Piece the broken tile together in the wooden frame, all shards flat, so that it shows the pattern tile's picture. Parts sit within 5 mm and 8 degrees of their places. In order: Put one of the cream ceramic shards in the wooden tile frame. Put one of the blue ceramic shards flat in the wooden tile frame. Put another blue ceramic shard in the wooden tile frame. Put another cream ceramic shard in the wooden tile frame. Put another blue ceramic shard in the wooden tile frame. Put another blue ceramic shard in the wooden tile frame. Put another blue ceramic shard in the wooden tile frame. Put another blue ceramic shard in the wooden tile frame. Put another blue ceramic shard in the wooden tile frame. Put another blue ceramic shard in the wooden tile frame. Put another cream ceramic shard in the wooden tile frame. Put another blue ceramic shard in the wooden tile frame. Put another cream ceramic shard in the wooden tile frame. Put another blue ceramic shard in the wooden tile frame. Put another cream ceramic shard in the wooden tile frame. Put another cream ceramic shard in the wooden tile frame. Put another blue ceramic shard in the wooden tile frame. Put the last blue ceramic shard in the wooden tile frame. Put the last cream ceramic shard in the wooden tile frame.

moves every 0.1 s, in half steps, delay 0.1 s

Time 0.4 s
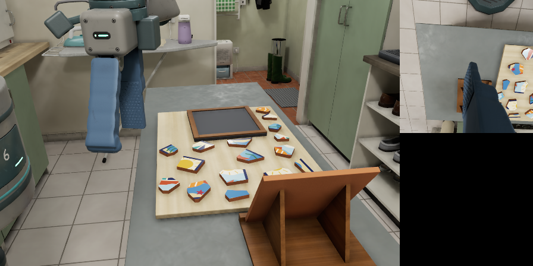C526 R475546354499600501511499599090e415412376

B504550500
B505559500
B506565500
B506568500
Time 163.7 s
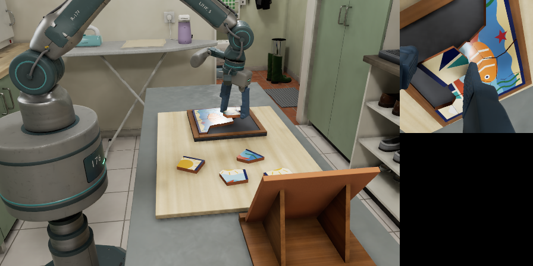C526 R520605512484598511421481558064e452489497

R548508570502526499500
R529508542503516497500
R515502519503510497500
R503500503
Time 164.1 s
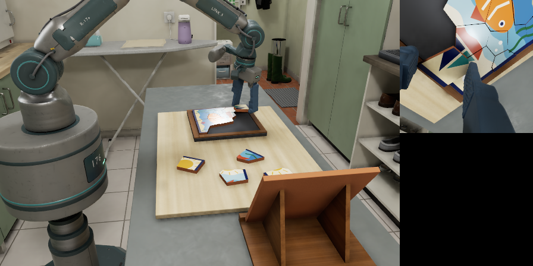C526 R530607528486598514433480572064e457496504

R500498500
hold
hold
hold
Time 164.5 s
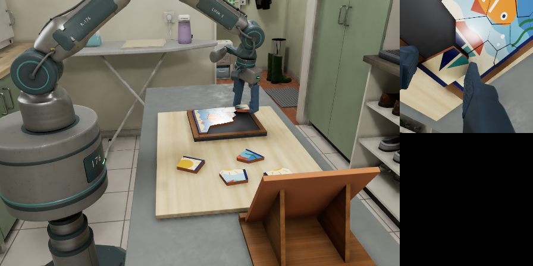C526 R531607529487598515435480573064e458497504

hold
R497496497
R497496495
R497496495
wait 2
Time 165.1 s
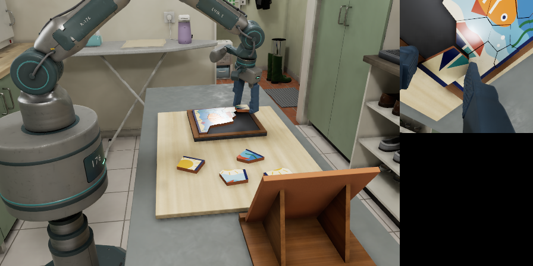C526 R531607528487598515435480573064e458497504

R498506499
R500514500
R500520500
R498518499
R493512502
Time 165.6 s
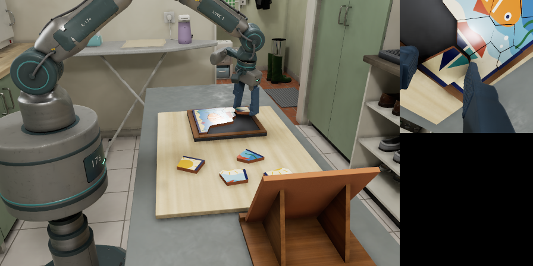C526 R531609528487598515435480573064e459498504

R489504503
R491500504
hold
hold
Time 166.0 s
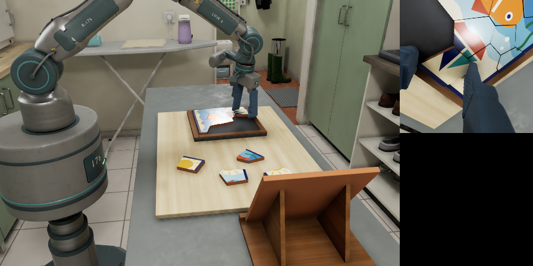C526 R530612529487598515435480573064e459498504

R498498499500500500514
R498498499500500500503
hold
hold
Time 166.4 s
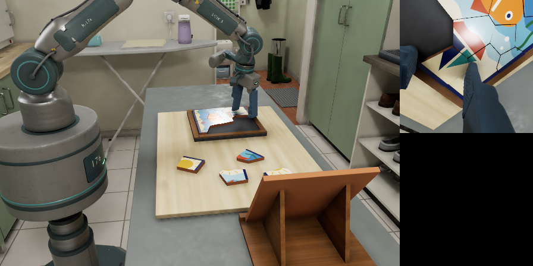C526 R530612529487598515435480573071e459498505

hold
hold
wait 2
R497490497
R497482497
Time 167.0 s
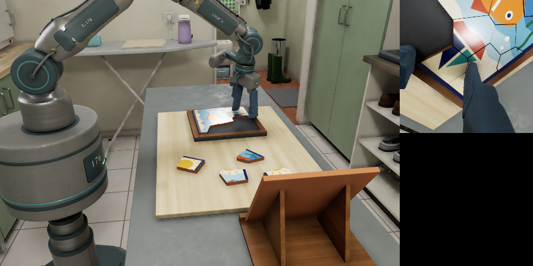C526 R530612529487598515435480573067e459499505

R497470497
R500466492500504500507
R507466471500518500500
R513474441500534500500
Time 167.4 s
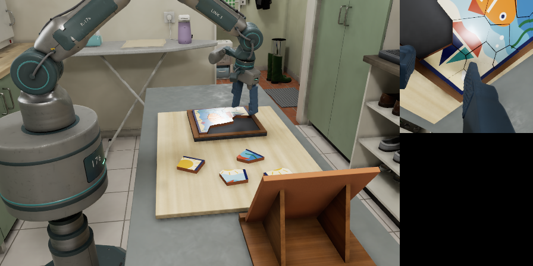C526 R530608529487598515435480574067e457496504

R521486406500554500500
R529494379500570500500
R533496366502578501500
R534496362501580498500
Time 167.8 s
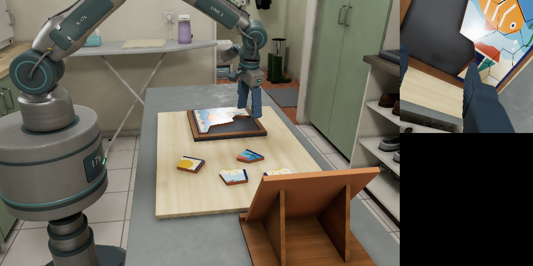C526 R535605512492598518464480591074e457494495

R532496361501580498500
R532496361501580498500
R534496362501580498500
R534498362498580499500
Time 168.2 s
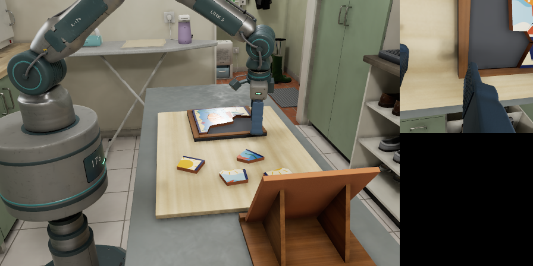C526 R542605485503598520519479596074e457495481

R534498362498580499500
R532500361498580499500
R532500363499580498500
R532504370499576498500
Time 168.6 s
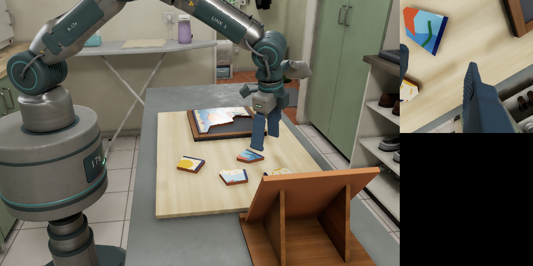C526 R550605457513598515568480570074e458499469

R528510389499564498500
R521518414496550499500
R511516449496532499500
R505508476496516499500
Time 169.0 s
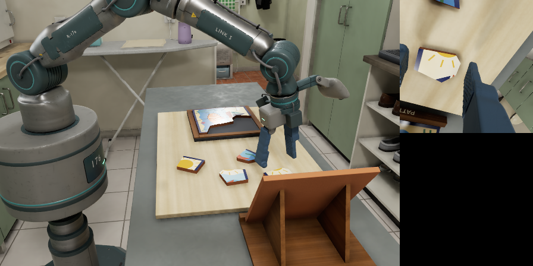C526 R555607435518598509591480536074e461507459

R502500492
hold
hold
hold
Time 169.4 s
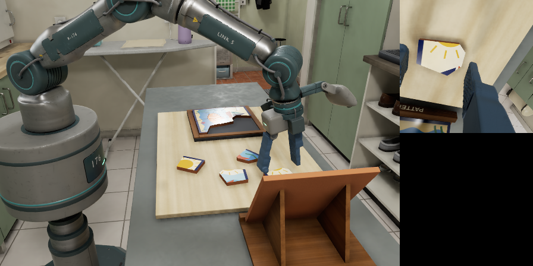C526 R557609430519598505595480526074e461509458

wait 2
R497498503
R498498506
R498496508
R498496506
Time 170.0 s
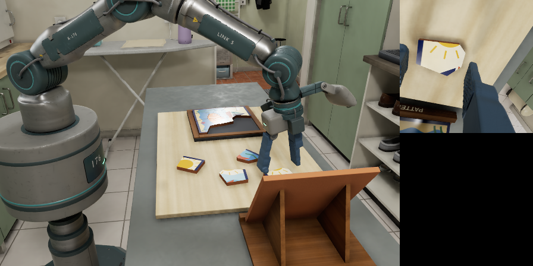C526 R557609430519598505594480526074e461509458

hold
hold
R498510501
R497524503
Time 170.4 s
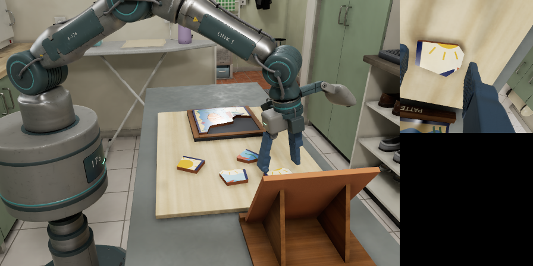C526 R557609431519598505594480526074e461509458

R497532503
R498528501
R498518501
R498510501
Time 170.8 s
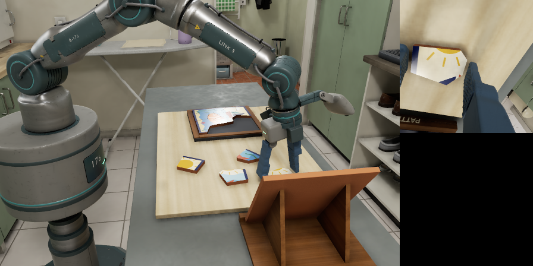C526 R557615431519598505594480526074e463511458

R497502503
hold
R498498501
hold
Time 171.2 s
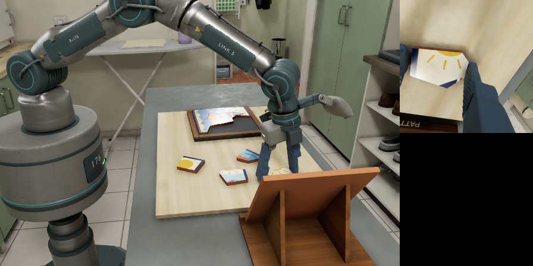C526 R556616431519598505594480526074e463512458

R498498501501500498490
R498496501
hold
hold
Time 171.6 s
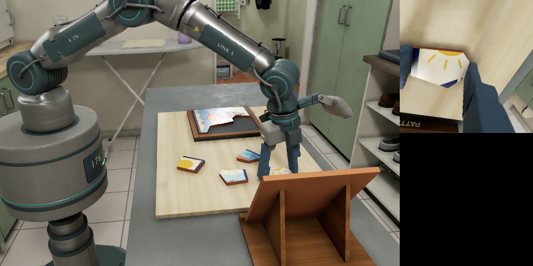C526 R556616431520598505594479526069e463511458

hold
R499498504500500500494
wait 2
R498498501
hold
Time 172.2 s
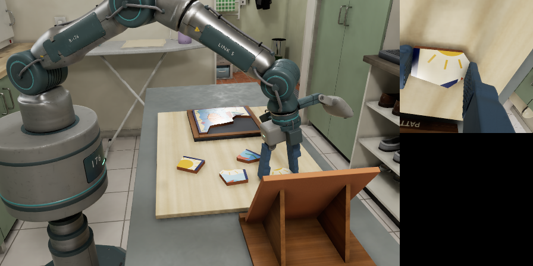C526 R556616431520598505594480526069e463512458

hold
R498486501
R498474501
R498456501
R496446507500496500500
R492450521500480500500
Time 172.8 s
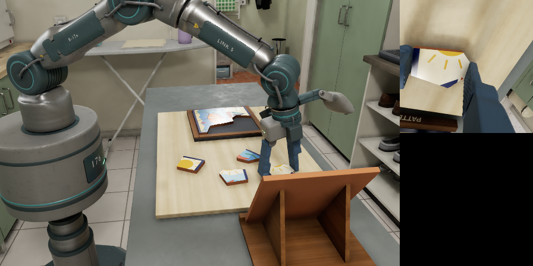C526 R556613431520598505594479526069e462510458

R484464539500462500500
R478480562499438502500
R470490581499420502500
R467496590499410502500
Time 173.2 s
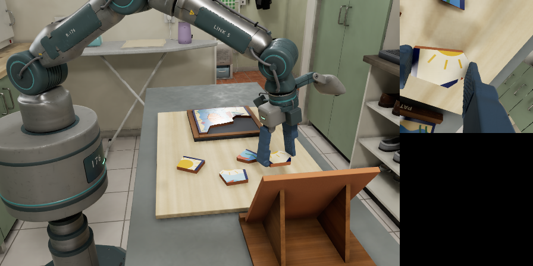C526 R554605437518598510585479549069e459504461

R465498592499408502500
R465496592501406502500
R465498592501406502500
R465498590501406502500
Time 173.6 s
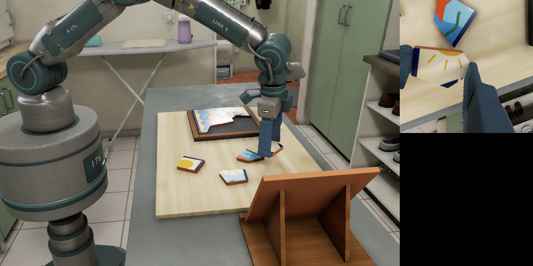C526 R547605455508598518538480590069e459500467

R464498587499408502500
R464498587499408502500
R464496587499408502500
R465498585499406502500
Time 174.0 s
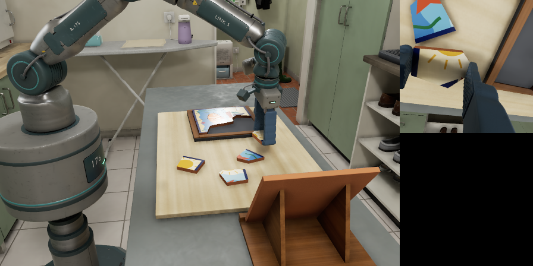C526 R540605473496598519475480595069e459499475

R465498585500406500500
R465498584499406502500
R467496584499408502500
R469498583499410502500
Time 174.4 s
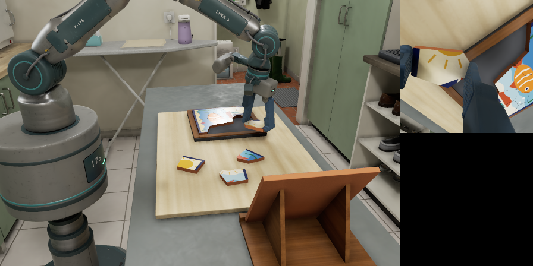C526 R533605490484598512422480559069e459497486

R469500578500414500500
R472506567500426500500
R478508552500442500500
R487506532500464500500
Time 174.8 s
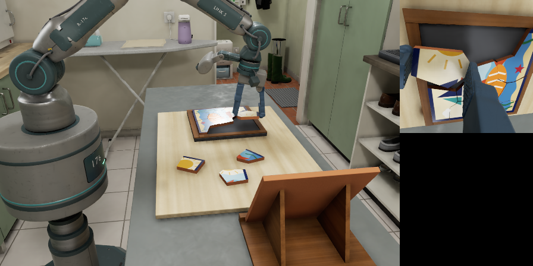C526 R528605504480598502403480510069e458495497

R492504514500482500500
R495500503500494500500
hold
R498496499
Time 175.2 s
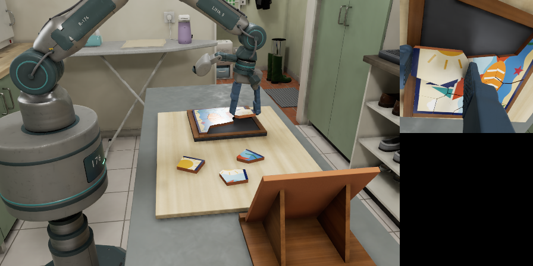C526 R526607510480598497403479488069e457496500

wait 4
R497496495
hold
hold
R499498498
